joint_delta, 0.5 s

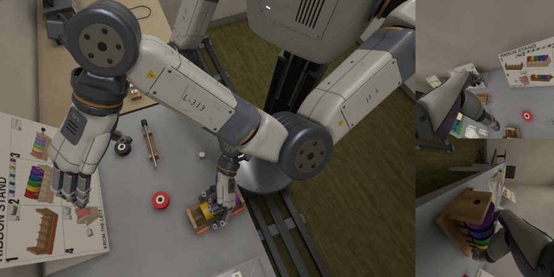R joints 30 12 -82 84 -28 -52 17, 508 62 46, 71 -31 -64, 40 92 0, 71, tips 15 4 125, 24 90 125, 7 90 125, -10 41 59, -22 40 53. L joints 67 -8 -42 80 15 -108 45, 622 -65 437, 0 0 -100, -100 0 0, 96, tips 15 12 123, 21 -106 124, 4 -106 125, -13 -107 122, -28 -104 102. Torso joints 801. Base. Camera 614 187 814, -34 -33 -88, -65 76 -4

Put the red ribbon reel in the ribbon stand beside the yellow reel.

R522520526577586452449502t500499500i500501500m500500500r500499506l500500505 B500500500
